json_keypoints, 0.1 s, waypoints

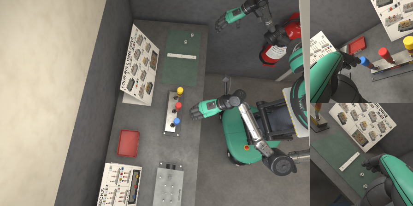R 347 -493 272, 0 0 -100, 100 0 0, 96, tips 15 -12 123, 21 106 124, 4 106 125, -13 107 122, -28 104 102. L 577 -42 284, 0 0 -100, -100 0 0, 96, tips 15 12 123, 21 -106 124, 4 -106 125, -13 -107 122, -28 -104 102. Base. Camera 800 197 1281, 1 -29 -96, -99 12 -5
{"right": {"points": [346.9, -493.5, 392.5, 289.1, -493.5, 272.3, 405.1, -493.5, 272.6], "thumb": [14.9, -11.9, 123.1], "index": [21.1, 105.6, 124.3], "middle": [3.9, 106.2, 125.3], "ring": [-12.6, 106.7, 121.6], "little": [-28.2, 104.3, 102.2]}, "left": {"points": [577.2, -41.9, 403.6, 519.5, -42.0, 283.5, 635.5, -41.9, 283.8], "thumb": [15.0, 12.0, 123.1], "index": [21.1, -105.6, 124.2], "middle": [4.0, -106.2, 125.3], "ring": [-12.6, -106.9, 121.5], "little": [-28.1, -104.4, 102.2]}, "base": [0.0, 0.0, 0.000]}

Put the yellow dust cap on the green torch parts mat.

{"right": {"points": [349.6, -493.4, 391.7, 291.5, -493.4, 271.7, 407.5, -493.4, 271.7]}, "left": {"points": [580.0, -41.9, 402.2, 521.9, -41.9, 282.2, 637.9, -41.8, 282.2]}, "base": [45.2, 4.2, -0.048]}
